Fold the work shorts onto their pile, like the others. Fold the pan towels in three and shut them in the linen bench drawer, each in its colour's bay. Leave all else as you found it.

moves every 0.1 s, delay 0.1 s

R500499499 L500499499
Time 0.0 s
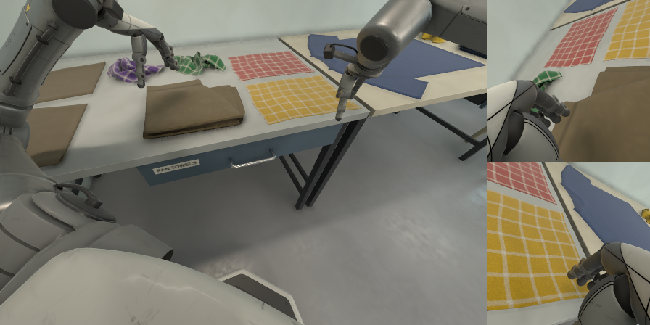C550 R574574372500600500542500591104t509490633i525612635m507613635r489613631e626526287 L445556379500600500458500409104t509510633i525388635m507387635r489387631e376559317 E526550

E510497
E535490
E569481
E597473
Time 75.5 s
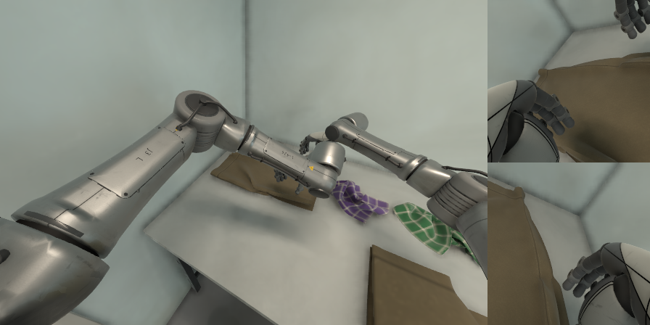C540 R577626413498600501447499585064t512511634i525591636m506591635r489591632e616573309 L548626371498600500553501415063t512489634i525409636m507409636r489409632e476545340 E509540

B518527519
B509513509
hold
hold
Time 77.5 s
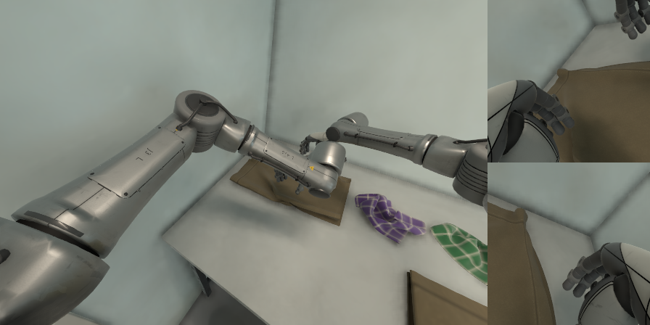C540 R578626412499600500447500585064t512511634i525591636m506591635r489592632e619553310 L549626370499600500553500415063t512489634i525409636m507409636r489409632e478545338 E509540

Re485475508
Re483479510
R497499498e484484508
R496503497 L498502499
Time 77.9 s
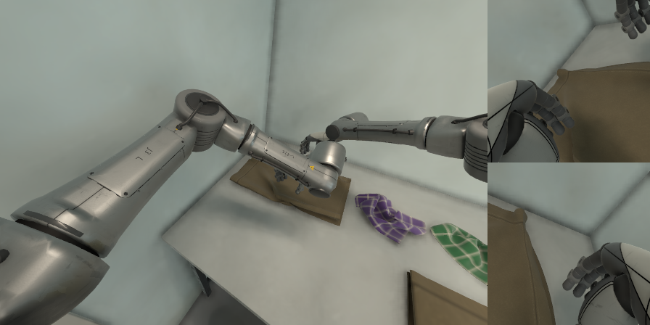C540 R578626412499600500447499585064t512511634i525591636m506591635r489592632e614541313 L549626370499600500553500415063t512489634i525409636m507409636r489409632e479545338 E509540

R494506496 L498503500
R493511495 L498505500
R491514494 L497506500
R489517493 L496507501
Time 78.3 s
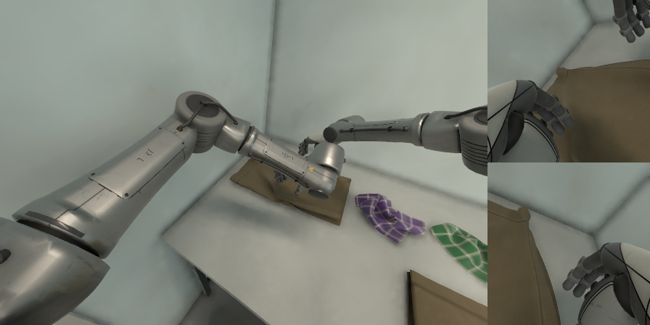C540 R576629411499600500447500585064t512511634i525591636m506591635r489592632e611539314 L549628371499600500553500415063t512489634i525409636m507409636r489409632e478546338 E509540

R489518493 L496507501501500500500
R489518492 L497507501
R490516492501500500500 L497507501
R491514494e490506506 L497507500
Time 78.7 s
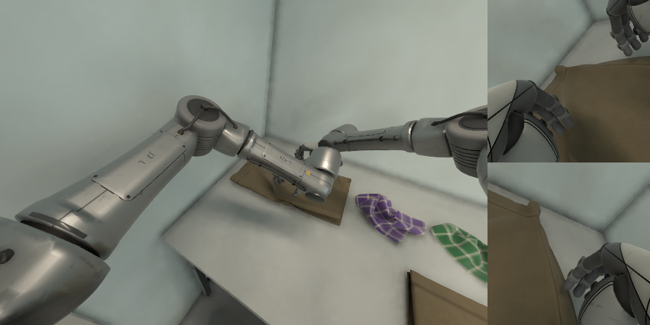C540 R572638409499600500447500585064t512511634i525591636m506591635r489592632e608541316 L548632371499600500553501415063t512489634i525409636m507409636r489409632e478549338 E509540

R492512495 L497506500
R494508496 L497504500
R496503496 L498501500
hold
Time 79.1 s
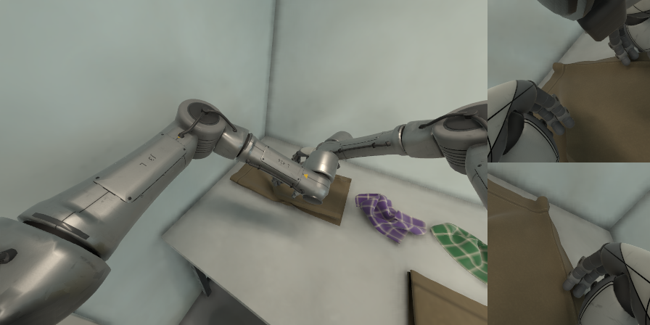C540 R570642408499600500447499585064t512511634i525591636m506591635r489592632e606541317 L547634372499600500553501415063t512489634i525409636m507409636r489409632e478550338 E509540

L499499499
R498499498
hold
Re497504502
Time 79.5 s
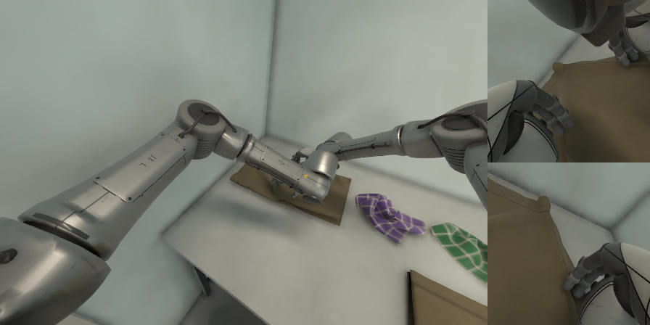C540 R570643407499600500447499585064t512511634i525591636m506591635r489592632e605541318 L547634372499600500553501415063t512489634i525409636m507409636r489409632e478550338 E509540

Re491498504
Re489498506
Re490499504
R498499498
